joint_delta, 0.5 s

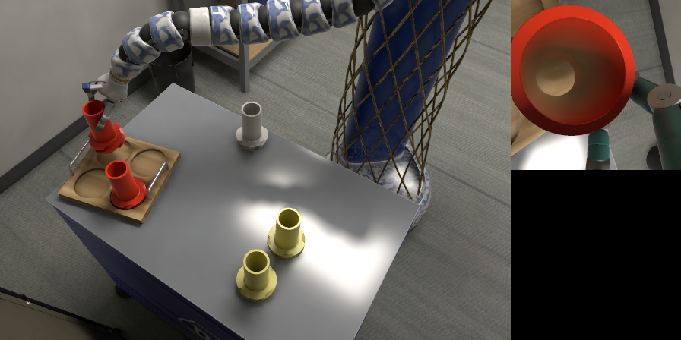R joints 57 18 20 9 27 -19 83, 170 -1110 184, 6 -61 -79, -99 -10 0, 46, tips 0 -66 148, 10 10 147, -10 10 147. Torso joints 777. Camera 1090 -746 1115, -57 7 -82, 13 99 -1

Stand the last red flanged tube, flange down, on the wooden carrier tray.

R500509489480480517478485t500514502i492490494m508490495
